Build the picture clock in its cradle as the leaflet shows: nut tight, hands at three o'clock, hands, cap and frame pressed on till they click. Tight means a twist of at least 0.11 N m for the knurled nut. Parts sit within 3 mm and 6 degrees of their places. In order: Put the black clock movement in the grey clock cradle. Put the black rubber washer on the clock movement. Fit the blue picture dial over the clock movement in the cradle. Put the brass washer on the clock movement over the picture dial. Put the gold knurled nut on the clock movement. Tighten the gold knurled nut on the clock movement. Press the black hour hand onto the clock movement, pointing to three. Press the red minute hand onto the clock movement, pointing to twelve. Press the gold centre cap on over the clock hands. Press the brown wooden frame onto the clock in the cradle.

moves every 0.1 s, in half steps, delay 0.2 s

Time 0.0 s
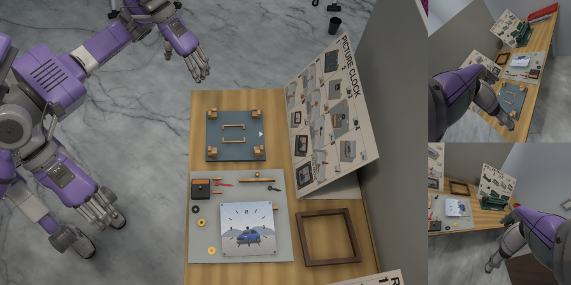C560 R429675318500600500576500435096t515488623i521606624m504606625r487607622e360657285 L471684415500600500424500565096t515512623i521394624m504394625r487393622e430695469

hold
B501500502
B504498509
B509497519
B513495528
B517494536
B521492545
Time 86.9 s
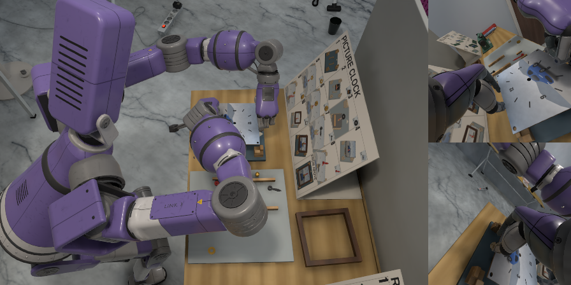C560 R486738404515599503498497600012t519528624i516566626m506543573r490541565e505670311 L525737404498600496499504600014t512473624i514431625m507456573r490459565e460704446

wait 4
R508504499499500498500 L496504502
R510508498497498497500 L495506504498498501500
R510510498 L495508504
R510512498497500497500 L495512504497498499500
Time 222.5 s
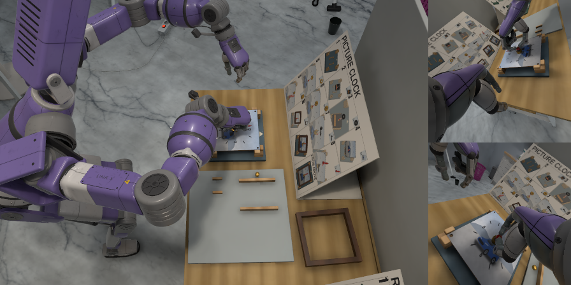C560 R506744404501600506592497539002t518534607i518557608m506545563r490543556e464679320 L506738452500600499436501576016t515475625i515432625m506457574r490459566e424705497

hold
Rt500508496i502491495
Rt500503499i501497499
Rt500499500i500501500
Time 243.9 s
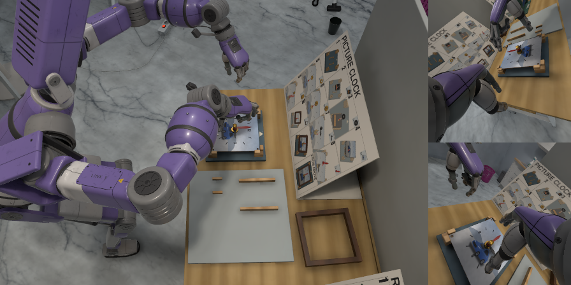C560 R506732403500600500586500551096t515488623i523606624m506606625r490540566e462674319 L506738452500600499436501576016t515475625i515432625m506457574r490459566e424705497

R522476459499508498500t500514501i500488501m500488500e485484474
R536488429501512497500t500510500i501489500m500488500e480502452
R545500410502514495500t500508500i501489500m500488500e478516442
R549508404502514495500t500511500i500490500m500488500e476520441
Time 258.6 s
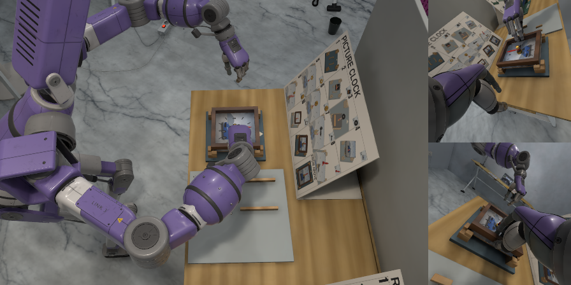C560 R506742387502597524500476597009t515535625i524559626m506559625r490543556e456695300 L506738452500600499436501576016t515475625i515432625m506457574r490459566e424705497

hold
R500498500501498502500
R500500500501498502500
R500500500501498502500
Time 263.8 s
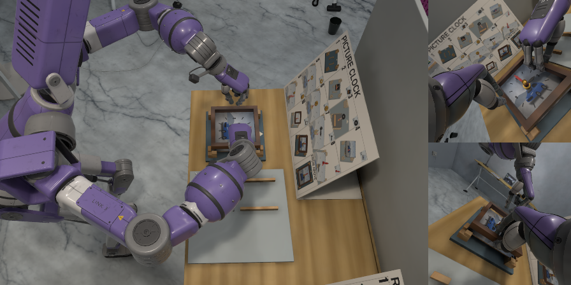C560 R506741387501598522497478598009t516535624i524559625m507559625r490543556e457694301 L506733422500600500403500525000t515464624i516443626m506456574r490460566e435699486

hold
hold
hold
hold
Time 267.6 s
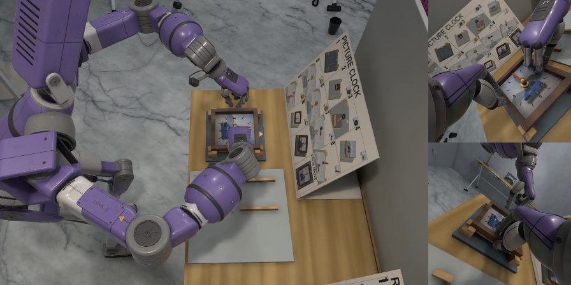C560 R506745387502598521497479598009t515535625i524559626m506559625r490543556e457695301 L505737421500600500403500525000t515464624i516442626m506456574r490460566e435701486

Rt500505499i500497499m500497499 L501478502t500505500i499495500e502482499
R500500500t500500501i500500501m500499500 L499460507t500511500i499489500e498472505
R500496500t500499500i500501500m500501500 L496458528500510500500t500516500i499484500
R501488502t500499500i500502500m500502500 L494466548500524500500
R501470502t500498499i500502499m500502499 L491472568500532500500
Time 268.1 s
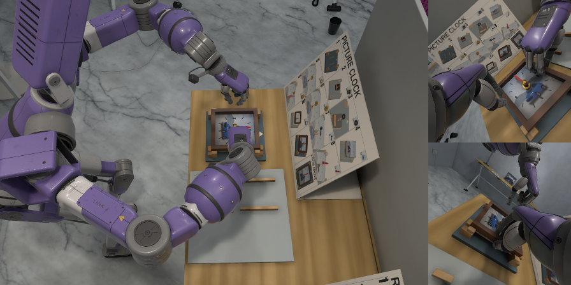C560 R506745387502598521497479598010t515534625i524559626m506559625r490543556e457695301 L505732422500600500403500525006t515468625i515438626m506456574r490460566e435698486

R499452498t500497500i500503500m500503500 L490482575500534500500
R498434490500502500500t500493499i500506500m500506500r500498504e492464490 L489486578500534500500
R497426477498504501500t500495500m500504501r500497506 L489486574500534500500
R493436455493514503500r500497507 L490486571500534500500
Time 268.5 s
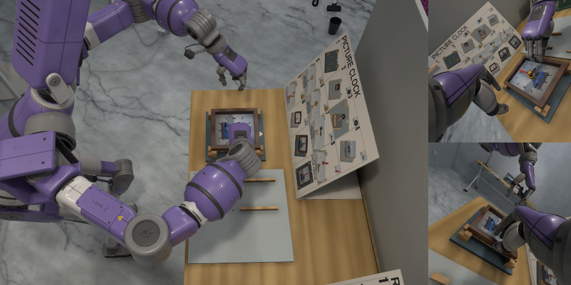C560 R506739386502598521497479598015t515532625i524562626m506562625r490543556e457693301 L504726435500600500411500545024t515480625i515426626m506456574r490460566e428697494

R489454437487524505500i500501500r500499506 L491486567500530500500
R490470422483530505500r500500504 L493490551500522500500
R489478416483530505500r500500503 L496494532500516500500
R489480416483528505500e458480461 L498498516
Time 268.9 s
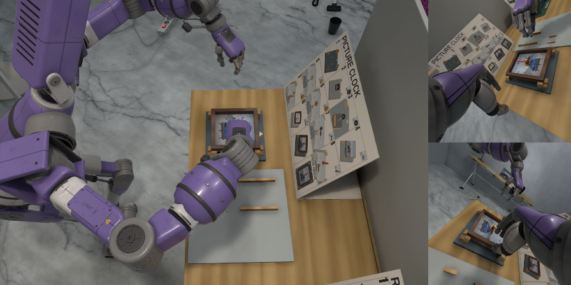C560 R504726378502599516507484598025t515527625i524567626m506566625r490540563e452685295 L501723450501600500424501565025t515481625i515426626m506456574r490460566e422698500

R491480426485524506500e464482469
R495486446489518505500e475488480
R496492463493512503500
R497496482
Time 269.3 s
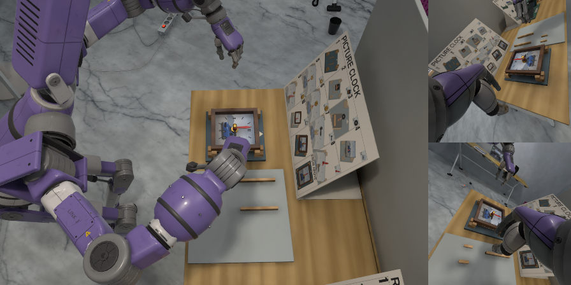C560 R502721360501600504528496596025t515527625i524567626m506566625r490540566e443682286 L501722455501600499429501570025t515481625i515426626m506456574r490460566e421698501

R500498494498502501500
hold
hold
hold
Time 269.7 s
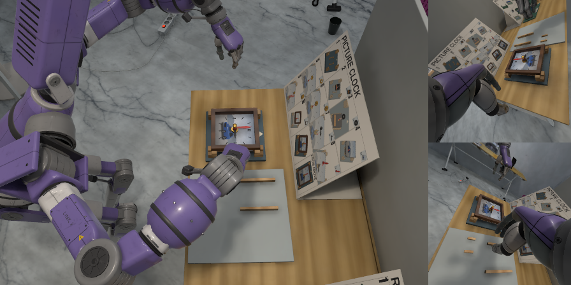C560 R501720355500600500534500594025t515527625i524567626m506566625r490540566e440681284 L501722455501600500429501570025t515481625i515426626m506456574r490460566e421698501

hold
hold
hold
hold
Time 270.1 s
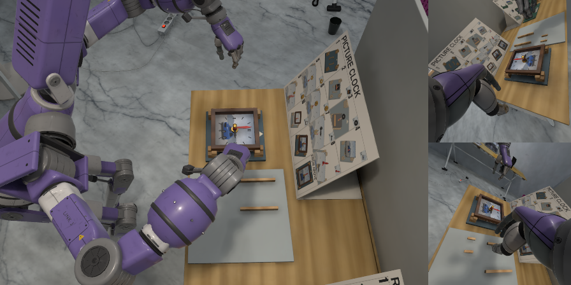C560 R502720355500600500534500594025t515527625i524567626m506566625r490540566e440681284 L501722455501600500429501570025t515481625i515426626m506456574r490460566e421698501

hold
hold
hold
hold
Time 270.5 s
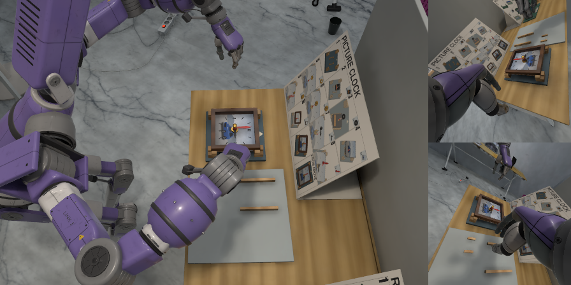C560 R502720355500600500534500594025t515527625i524567626m506566625r490540566e440681284 L501722455501600500429501570025t515481625i515426626m506456574r490460566e421698501

done
